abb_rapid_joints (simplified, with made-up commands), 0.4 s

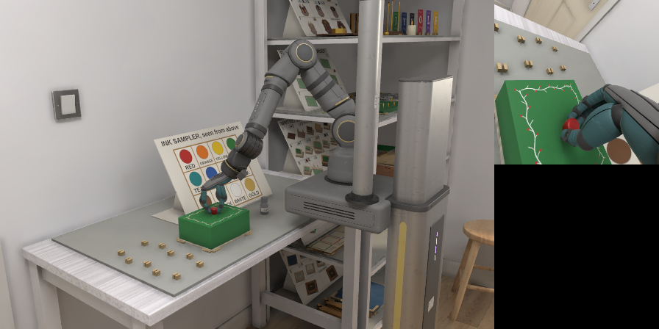R joints -21 31 42 125 -102 33 114, 311 347 95, 0 -1 -100, 86 51 0, 14, tips 13 25 104, 17 51 105, 3 52 105. Torso joints 584. Base. Camera -578 1282 559, 61 -75 -25, -78 -63 -2
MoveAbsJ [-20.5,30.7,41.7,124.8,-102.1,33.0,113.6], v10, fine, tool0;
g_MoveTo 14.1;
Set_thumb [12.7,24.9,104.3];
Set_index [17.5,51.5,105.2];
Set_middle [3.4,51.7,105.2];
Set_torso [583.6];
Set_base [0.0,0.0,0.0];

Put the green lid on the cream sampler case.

MoveAbsJ [-20.7,31.2,41.5,124.8,-103.2,33.2,114.5], v10, fine, tool0;
g_MoveTo 17.1;
Set_thumb [12.6,23.5,104.4];
Set_index [17.7,53.4,105.3];
Set_middle [3.3,52.7,105.1];
Set_base [0.0,-0.1,0.0];
